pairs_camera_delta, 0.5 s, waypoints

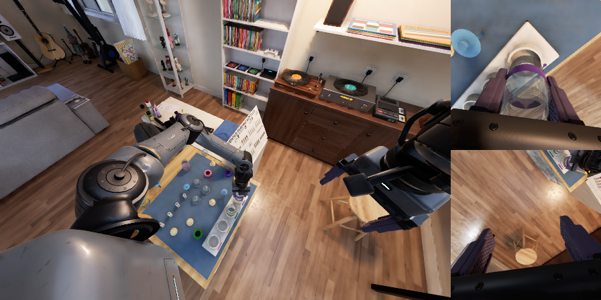R 253 105 311, 0 58 81, -42 -74 53, 94. L 84 258 876, 0 68 73, 100 -1 1, 53. Base. Camera 1738, 0 -58 -81

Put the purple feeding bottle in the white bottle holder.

R: position x=+0 y=+0 z=+0 | L: position x=+0 y=+3 z=+5 rotation rx=+0.1 ry=+0.1 rz=-0.1 grip=-9 | base forward=+0 left=+0 turn_left=+0.0
